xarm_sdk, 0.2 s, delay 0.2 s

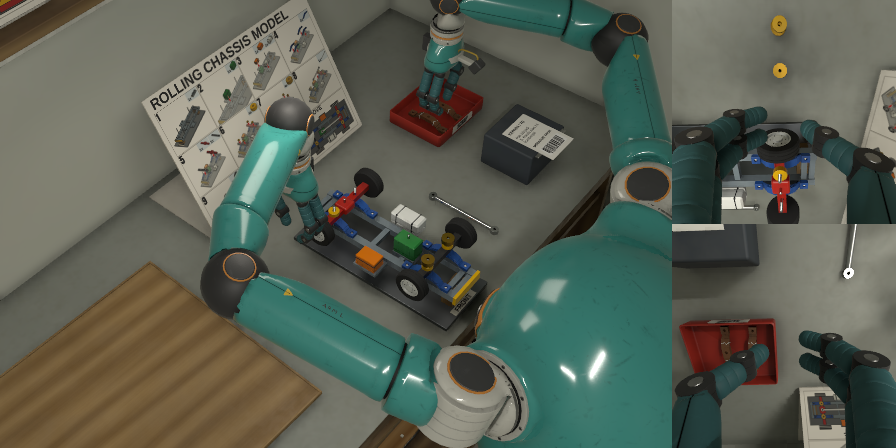R 546 -329 142, 0 0 -100, -8 100 0, 27, tips 0 -23 145, 12 21 147, -12 22 147. L 529 82 135, 0 0 -100, 100 0 0, 30, tips 0 24 146, 12 -23 147, -12 -23 146. Base. Camera -257 808 1315, 46 -49 -74, -73 -68 -1
right.set_servo_cartesian([546.3, -329.4, 141.8, 179.9, -0.2, -175.4])
right.set_gripper_position(182)
right.move_thumb(0.0, -22.6, 145.4)
right.move_index(11.5, 21.4, 146.7)
right.move_middle(-11.5, 21.5, 146.5)
left.set_servo_cartesian([528.6, 82.3, 135.1, 179.9, 0.0, 90.0])
left.set_gripper_position(200)
left.move_thumb(0.0, 23.8, 145.7)
left.move_index(11.5, -23.1, 146.5)
left.move_middle(-11.5, -22.7, 146.5)
base.move(0.0, 0.0, 0.0)

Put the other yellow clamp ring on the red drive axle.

right.set_servo_cartesian([546.4, -329.3, 141.8, 180.0, -0.2, -175.4])
right.set_gripper_position(183)
right.move_thumb(0.0, -22.0, 145.4)
right.move_index(11.5, 21.6, 146.7)
right.move_middle(-11.5, 21.6, 146.5)
left.set_servo_cartesian([524.8, 151.1, 122.3, 179.9, 0.0, 94.0])
left.set_gripper_position(202)
left.move_thumb(0.0, 24.1, 145.6)
left.move_index(11.5, -23.4, 146.3)
left.move_middle(-11.5, -23.0, 146.4)
base.move(-0.1, 0.0, 0.0)
